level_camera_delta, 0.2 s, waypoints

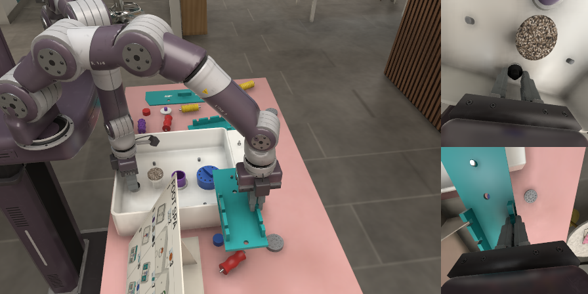R 85 665 556, 0 100 1, 99 0 14, 8. L -272 808 763, 0 100 0, 30 0 -96, 30. Base. Camera 1637, 0 66 75, 100 0 0

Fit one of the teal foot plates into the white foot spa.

R500499500500500500493 L500493500500500500500 B500500500
